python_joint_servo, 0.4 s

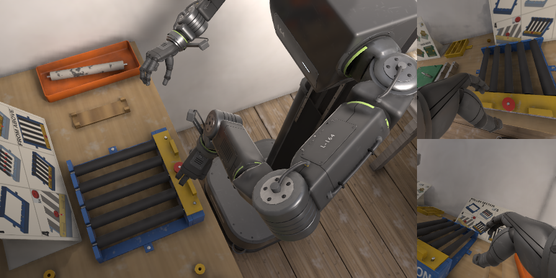R joints -30 49 -10 125 -8 -9 70, 398 -202 982, 43 51 -75, 86 2 51, 50, tips 12 8 105, 20 70 106, 5 71 105, -9 33 56, -18 33 50. L joints 84 28 -124 120 -141 72 -29, 409 62 944, -6 -34 -94, -80 -55 25, 62, tips 13 -2 104, 20 -77 105, 5 -77 105, -8 -34 56, -18 -33 50. Torso joints 866. Base. Camera 601 460 1905, -25 -41 -88, -91 41 7
right.servo_j([-0.523, 0.859, -0.174, 2.174, -0.135, -0.154, 1.223])
right.gripper.move(0.050)
right.move_thumb(0.012, 0.008, 0.105)
right.move_index(0.020, 0.070, 0.106)
right.move_middle(0.005, 0.071, 0.105)
right.move_ring(-0.009, 0.033, 0.056)
right.move_little(-0.018, 0.033, 0.050)
left.servo_j([1.464, 0.481, -2.162, 2.086, -2.466, 1.260, -0.499])
left.gripper.move(0.062)
left.move_thumb(0.013, -0.002, 0.104)
left.move_index(0.020, -0.077, 0.105)
left.move_middle(0.005, -0.077, 0.105)
left.move_ring(-0.008, -0.034, 0.056)
left.move_little(-0.018, -0.033, 0.050)
torso.move(0.866)
base.move(0.000, 0.000, 0.000)

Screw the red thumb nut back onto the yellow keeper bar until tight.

right.servo_j([-0.523, 0.859, -0.174, 2.174, -0.136, -0.156, 1.223])
right.move_ring(-0.009, 0.034, 0.055)
left.servo_j([1.439, 0.614, -2.075, 2.148, -2.376, 1.250, -0.329])
left.move_thumb(0.013, -0.002, 0.105)
left.move_ring(-0.008, -0.034, 0.055)
